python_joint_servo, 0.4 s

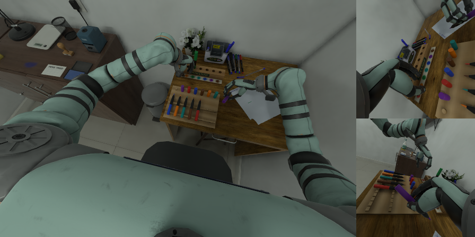R joints 30 31 -12 95 113 -98 4, 451 -130 96, -33 37 -87, 50 85 17, 10, tips 13 27 104, 18 50 105, 3 51 105. L joints 52 40 -44 104 68 -81 47, 529 80 116, 1 0 -100, -81 59 -1, 25, tips 13 -21 104, 20 -58 105, 5 -58 105. Torso joints 230. Base. Camera 126 15 577, 33 11 -94, 22 -97 -3
right.servo_j([0.528, 0.544, -0.215, 1.658, 1.979, -1.707, 0.076])
right.gripper.move(0.010)
right.move_thumb(0.013, 0.027, 0.104)
right.move_index(0.018, 0.050, 0.105)
right.move_middle(0.003, 0.051, 0.105)
left.servo_j([0.909, 0.694, -0.768, 1.810, 1.183, -1.410, 0.828])
left.gripper.move(0.025)
left.move_thumb(0.013, -0.021, 0.104)
left.move_index(0.020, -0.058, 0.105)
left.move_middle(0.005, -0.058, 0.105)
torso.move(0.230)
base.move(0.000, 0.000, 0.000)

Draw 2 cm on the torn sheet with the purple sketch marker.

right.servo_j([0.546, 0.642, -0.141, 1.380, 2.170, -1.715, 0.167])
right.gripper.move(0.000)
right.move_thumb(0.014, 0.037, 0.101)
right.move_index(0.017, 0.044, 0.102)
right.move_middle(0.003, 0.048, 0.104)
left.servo_j([0.793, 0.720, -0.791, 1.878, 1.089, -1.357, 0.828])
left.move_thumb(0.012, -0.020, 0.105)
left.move_index(0.020, -0.057, 0.105)
